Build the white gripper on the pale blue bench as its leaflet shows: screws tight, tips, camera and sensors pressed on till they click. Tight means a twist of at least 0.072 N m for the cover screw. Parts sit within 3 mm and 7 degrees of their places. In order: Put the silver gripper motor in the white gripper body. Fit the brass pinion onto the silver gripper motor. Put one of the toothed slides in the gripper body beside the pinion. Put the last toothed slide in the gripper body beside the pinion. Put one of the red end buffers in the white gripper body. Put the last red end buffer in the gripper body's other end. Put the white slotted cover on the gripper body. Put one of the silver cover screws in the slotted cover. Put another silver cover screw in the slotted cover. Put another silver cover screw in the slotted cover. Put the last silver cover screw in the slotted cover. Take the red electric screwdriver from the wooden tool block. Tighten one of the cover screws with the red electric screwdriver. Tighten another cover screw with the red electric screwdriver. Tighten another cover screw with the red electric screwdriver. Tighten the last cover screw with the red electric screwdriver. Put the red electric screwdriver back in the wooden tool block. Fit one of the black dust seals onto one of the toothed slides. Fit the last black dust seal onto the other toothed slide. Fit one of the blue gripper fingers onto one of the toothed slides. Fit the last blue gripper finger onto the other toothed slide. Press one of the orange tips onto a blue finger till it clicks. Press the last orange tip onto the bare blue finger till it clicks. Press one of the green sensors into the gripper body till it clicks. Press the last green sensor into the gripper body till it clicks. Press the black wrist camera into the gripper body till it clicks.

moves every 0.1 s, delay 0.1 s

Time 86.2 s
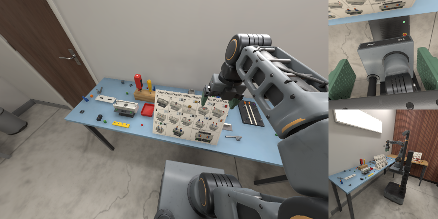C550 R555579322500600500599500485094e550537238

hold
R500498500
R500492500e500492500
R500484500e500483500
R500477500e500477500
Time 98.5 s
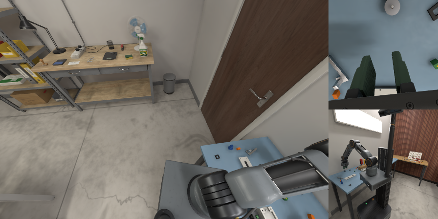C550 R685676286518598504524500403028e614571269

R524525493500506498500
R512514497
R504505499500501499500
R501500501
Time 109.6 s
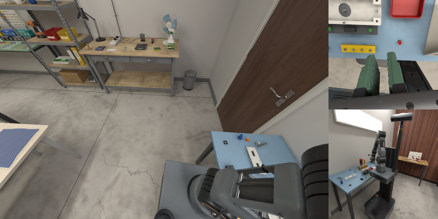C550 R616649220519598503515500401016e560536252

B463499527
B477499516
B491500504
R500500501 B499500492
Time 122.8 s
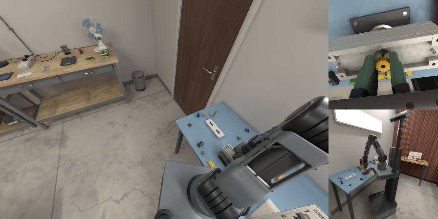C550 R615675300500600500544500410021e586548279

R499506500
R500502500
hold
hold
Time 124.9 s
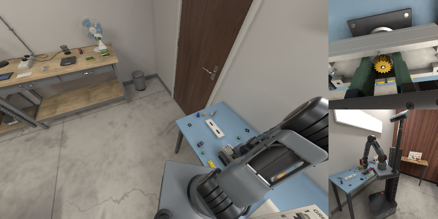C550 R615678300500600500544500410030e588550281

R500475503500498500505
R499476519500488500500
R498488538500477500500
R499499551500470500500
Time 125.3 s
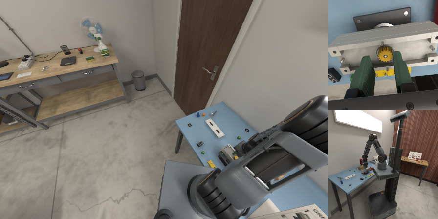C550 R615671303501600500550500413030e583547279

R499504555500467501500
R499507555500466501497
R499508556500466500500
R498508556501466500500
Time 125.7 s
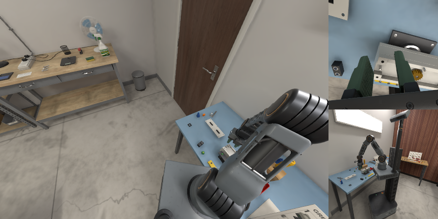C550 R614672324500600500583500444035e582551289

R498507556501466500500
R498508555500466500500
R498508556500466500500
R498508555501466500500
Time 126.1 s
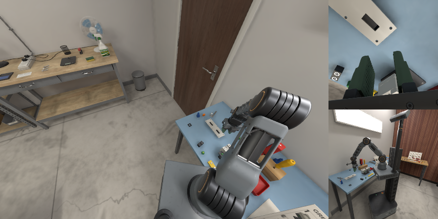C550 R613675347500600499599500489032e582560302

R498507555501466500500
R499507555501466500500
R499508556500466500500
R499509555500467500500
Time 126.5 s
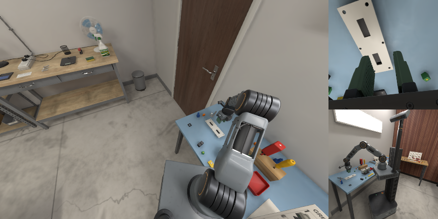C550 R612678370500600500593500538032e582573313

R499510552501470500500
R500516537501478500500
R500520520501488500500
R501515507501495500500
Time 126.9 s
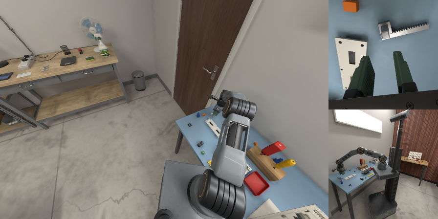C550 R611682390500600499569500572032e581591323

hold
R500501500
hold
hold
hold
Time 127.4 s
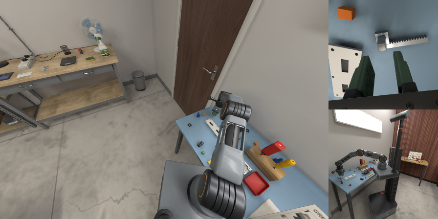C550 R611686392500600500566500575032e581595324

R496504505
R491508510
R489512510
R492513507
R495513505
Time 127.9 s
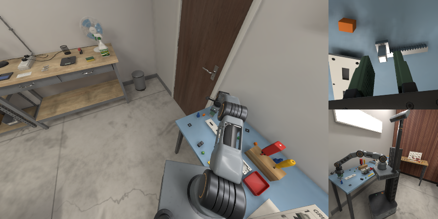C550 R608689395500600500566500575032e580599325

R496513504
R498508502
hold
R500500500
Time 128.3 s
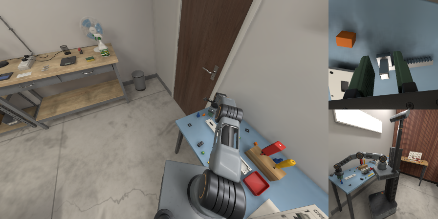C550 R606694396500600500566500575032e579604327

R500500500500500500468
hold
R500500500
hold
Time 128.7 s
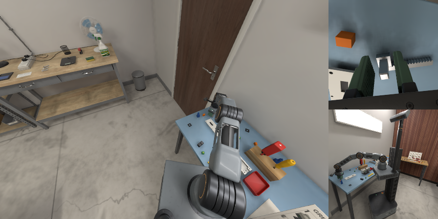C550 R607694397500600500566500575027e579604327

hold
hold
hold
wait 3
R500486500
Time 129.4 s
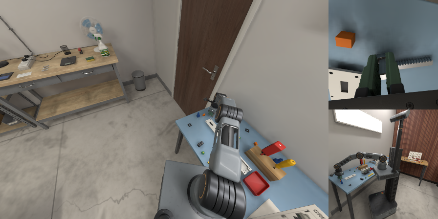C550 R606694397500600500566500575011e579605327

R500471499500501500500
R501457494500505500500
R501456484499510500500
R502466469497519500500
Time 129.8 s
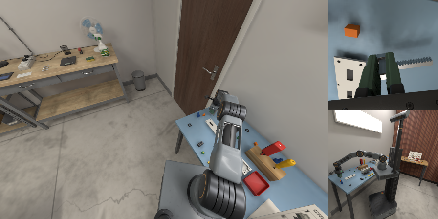C550 R607684396500600500568500573011e579596325

R502479455496528501500
R503489449496532501500
R503491448496533501500
R503492448496533500500
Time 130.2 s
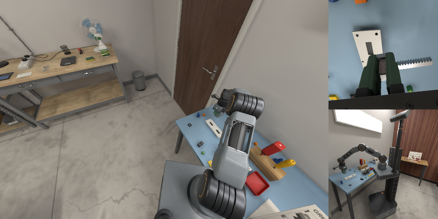C550 R607674380499600497589503545011e579577317

R503492448496533500500
R503493449496533501500
R503494449496534501500
R504494449496534501500
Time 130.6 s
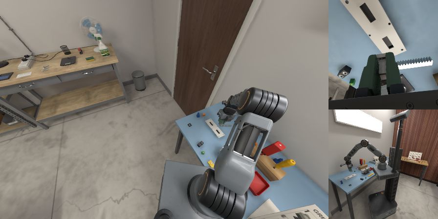C550 R609671359495600493600505500011e580564307

R503493449496533500500
R503493449496533500500
R502493449496533501500
R503493448496533501500
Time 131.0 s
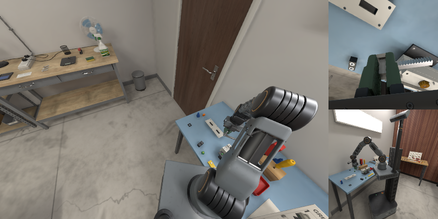C550 R610668338491599492589504454011e581555296

R503493449496533501500
R503494451496532501500
R502498456496529500500
R502508472497519500500
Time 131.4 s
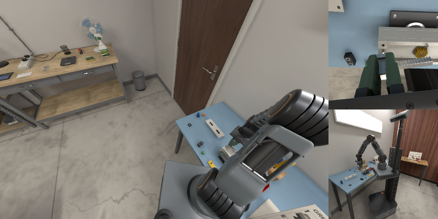C550 R611665317486599492558502418011e582549285

R501517489
R501515499
hold
hold
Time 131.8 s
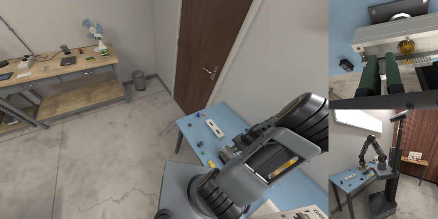C550 R612670309484598492543500410011e585550283

hold
R500502501
R500505500
R500506500
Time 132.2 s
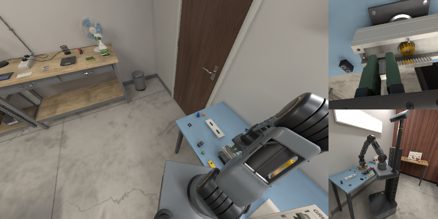C550 R612671310485598492544500410011e585550284

R500505500
R501503500
R502502500
R503502501500500500500
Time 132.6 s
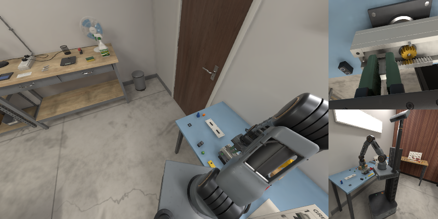C550 R612672310484598492544500410011e586551285

R502502501500500499500
R500500500502500496500
R499499500504500492500
R499499500503500494500
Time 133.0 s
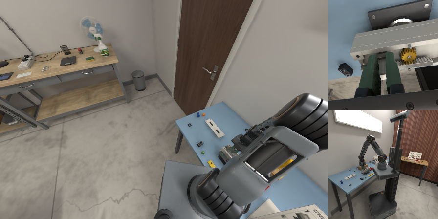C550 R613673310486599493543500410011e586551285

hold
R500500500
R500500499500500500500
hold
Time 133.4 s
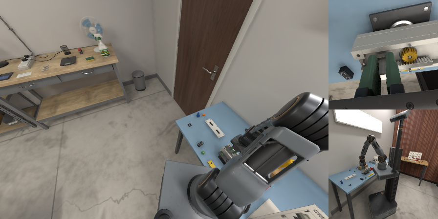C550 R612673310491600496543500410011e585550284

R500500500500500499500
R499501500502500495500
R498503499504500491500
R498502499504500492500
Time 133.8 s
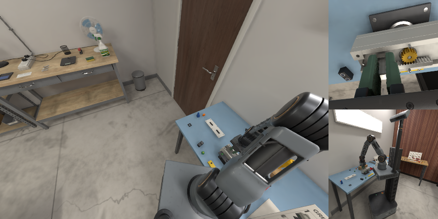C550 R612674309494600497543500410011e584550284

hold
hold
hold
R499502500500500500514
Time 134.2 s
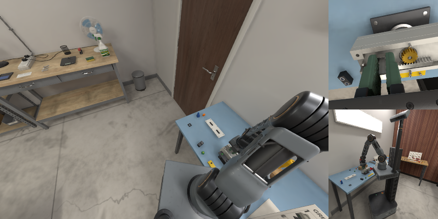C550 R612674309501600501543500410011e583549283

R499502500500500500512
hold
hold
hold
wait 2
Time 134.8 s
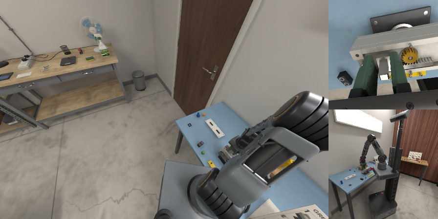C550 R612674309501600500544500410023e583549283

hold
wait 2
R501490500
R501481500
R499474500
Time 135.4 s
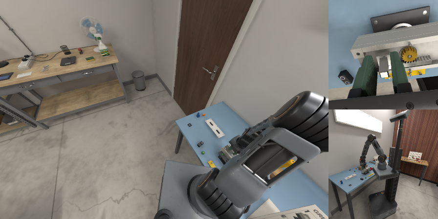C550 R612672309501600501543500410023e582548283

R497474500
R492476499
R486481496
R484490492
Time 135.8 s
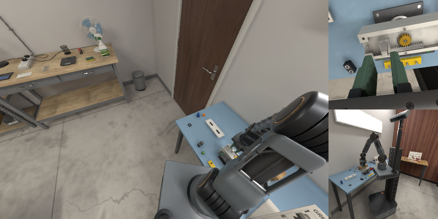C550 R609661309501600501543500410023e574543276

R487498491
R492502494
hold
hold
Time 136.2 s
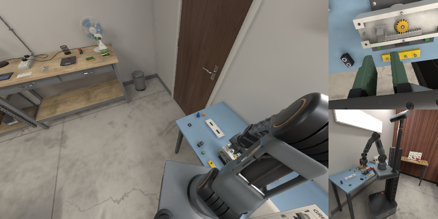C550 R605660306502600501543500410023e570540273

hold
hold
B494500505
B483500513
R500499498 B470499523
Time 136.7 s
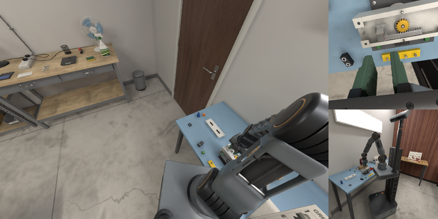C551 R605660306501600500543500410023e570540273

B459499532
B450498539
R500500500 B442498544
R499500499 B436497549
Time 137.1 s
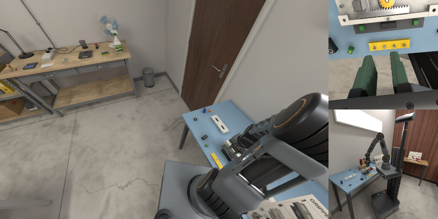C551 R605660306501600500543500410023e571540275

B433497551
R500500500 B432497552
B434497550
B438497548
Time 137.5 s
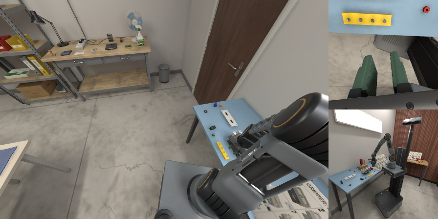C550 R605660306501600501543500410023e571540276

B443497543
B451498535
B462499527
B474499519
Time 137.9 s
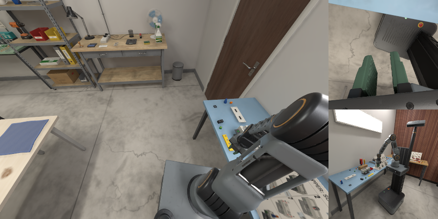C550 R605660306502600501543500410023e571540275

B486499510
R501500501 B496500500
B500500488
B501500476
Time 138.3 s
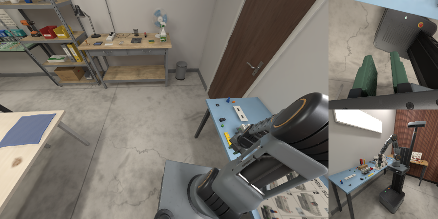C550 R605660306501600501543500410023e570540273

R500500499 B501500463
B501500452
R501500500 B500500442
R501500499 B500500433
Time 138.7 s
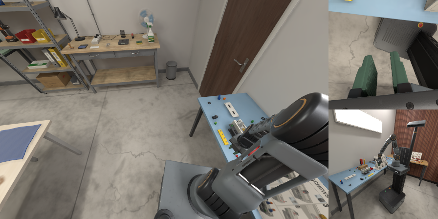C550 R605660306501600500543500410023e569540273

B500500427
B500500422
B500500419
B500500419
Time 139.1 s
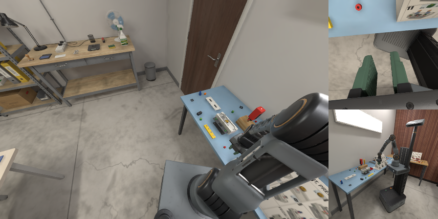C550 R605660306501600501543500410023e569540273

B500500420
B500499422
B500499428
B500499435
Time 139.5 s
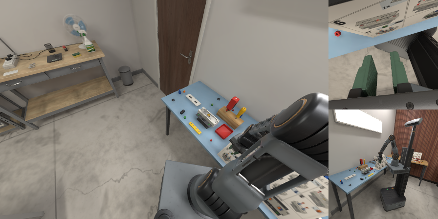C550 R605660306501600501543500410023e569540273

B499499444
B499499454
B500499466
R499500500 B500499478
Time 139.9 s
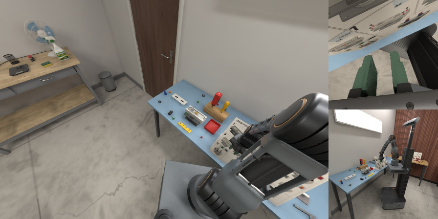C550 R605660306501600501543500410023e570540273

R499500501 B500499490
hold
hold
hold
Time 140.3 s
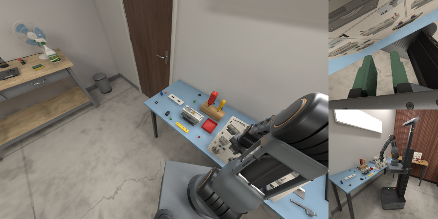C550 R605660306501600501543500410023e570540273

hold
R506489495500499500508 B500500500
R515481489500498500500
R528489479500495500500
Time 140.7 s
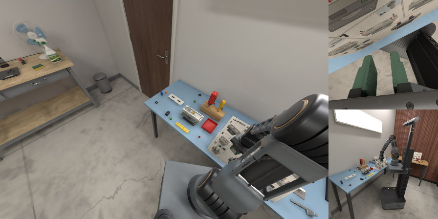C550 R607657305501600501544500410023e569540271

R537505470500493500500
R541515463500493500500
R540516459500493500500
R535516454499492500500
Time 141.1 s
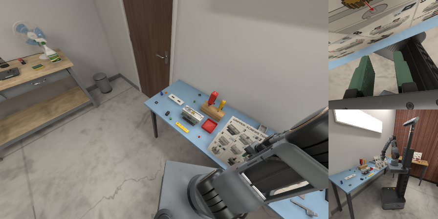C550 R621659292501600501552501415031e575541268

R532517453499492500500
R532517452499492500500
R534517453499492499500
R536516455499492499500
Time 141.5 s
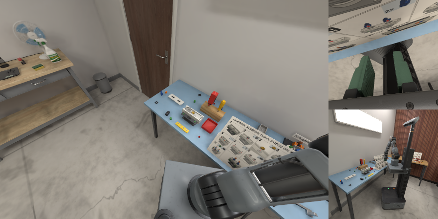C550 R636666273500600501562501421031e587545263

R537516456499492500500
R538516457499492500500
R539516458500492500500
R539515458500492499500
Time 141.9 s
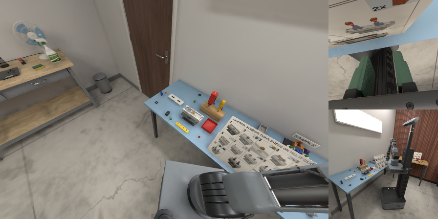C550 R651672255500600501570501429031e600553256

R538515457499492499500
R537516457499492500500
R537516458499492500500
R538516458499493500500
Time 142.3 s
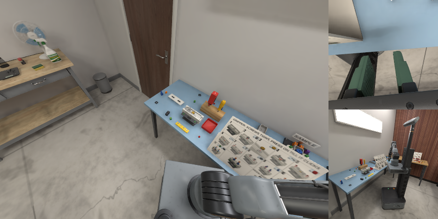C550 R667679238499600501578501438031e610564246

R539515461499493499500
R543513479500494499500
R545510500500495499500
R537508515
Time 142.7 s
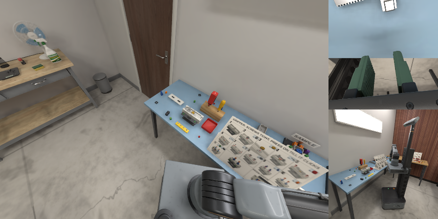C550 R684684226500600501583501445031e619578239

R525507518
R512504513
R504502506
hold
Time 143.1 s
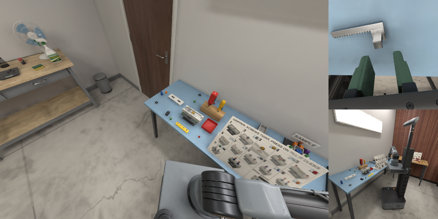C550 R692686231500600500584500446031e624588242

R500500500500500500500
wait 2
R504504507500499500500
R507508514500498500500
R508512515
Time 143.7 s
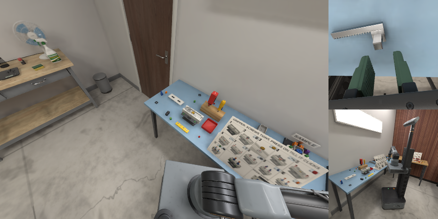C550 R693687232500600500585500447031e624589243

R506514511
R504514507
R503513505
R502508503
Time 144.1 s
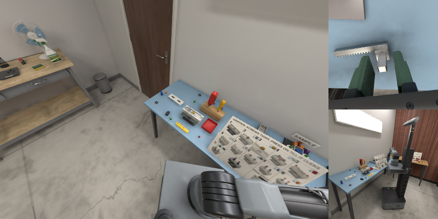C550 R696692237500600500585500448031e626595245

hold
R500500500
R499500500500500500468
hold
hold
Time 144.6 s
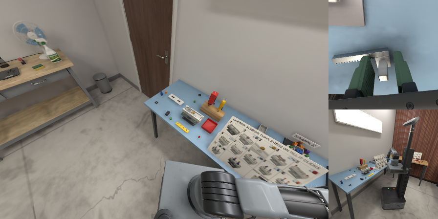C550 R696694238500600500585500448031e627597246

hold
hold
hold
hold
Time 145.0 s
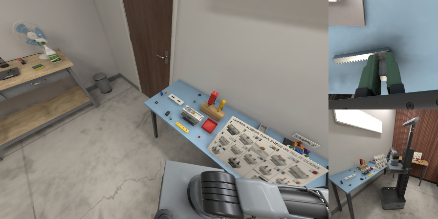C550 R696694238500600500585500448012e627596246

hold
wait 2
R500484500
R500467500
R501450500
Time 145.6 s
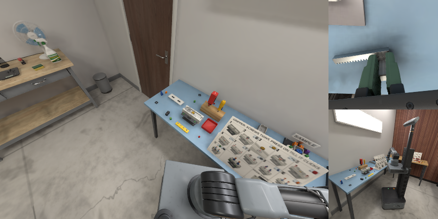C550 R696693238500600500585500448011e626595246

R499444500
R499440500
R498440501
R498442502
